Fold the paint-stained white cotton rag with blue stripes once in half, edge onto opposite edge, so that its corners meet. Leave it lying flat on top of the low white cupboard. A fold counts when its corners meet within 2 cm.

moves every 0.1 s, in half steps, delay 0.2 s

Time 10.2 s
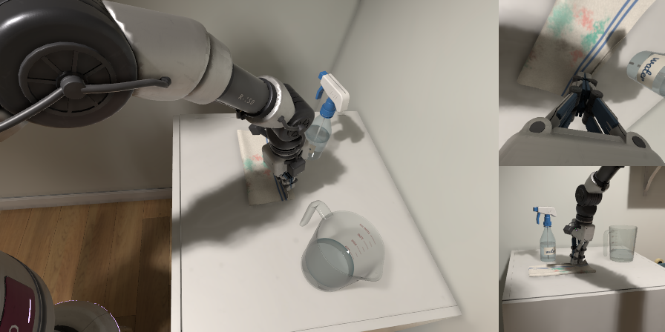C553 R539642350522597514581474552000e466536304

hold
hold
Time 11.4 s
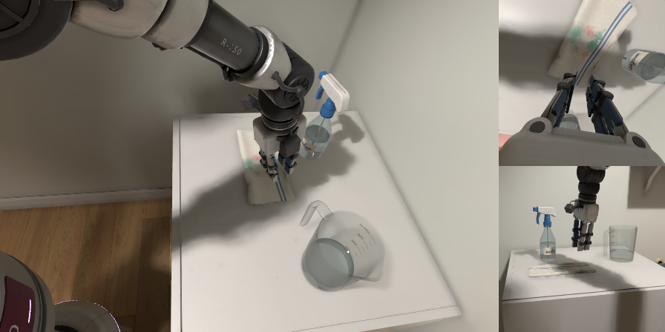C553 R528623347517598509586480547031e458517303

R409486503498508508520
R409492503496506507500
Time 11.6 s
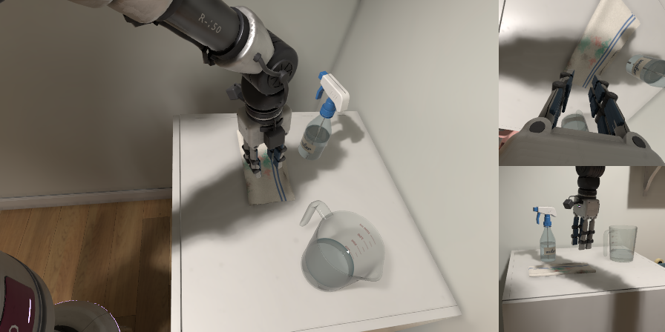C553 R517620347515599507588484544043e452509303

R415496502496506507500
R443498501
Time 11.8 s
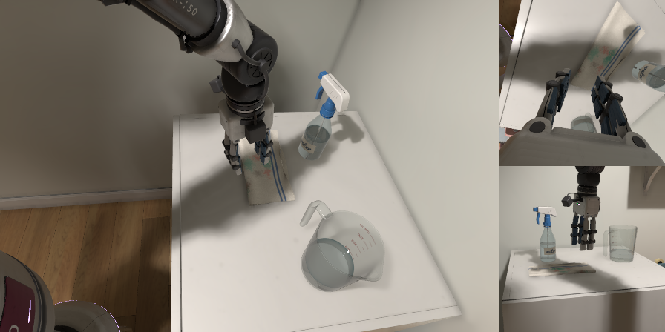C553 R510619348513599506589486542053e450506303

R477498500500502504500
hold
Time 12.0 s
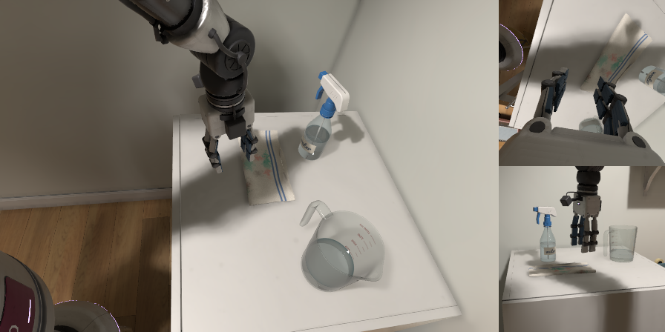C553 R502618348511599505590488541060e446503304

hold
hold
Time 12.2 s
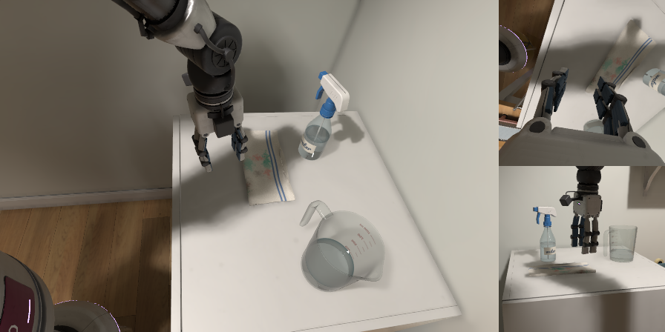C553 R498618348510599504591489540060e444502304

hold
hold
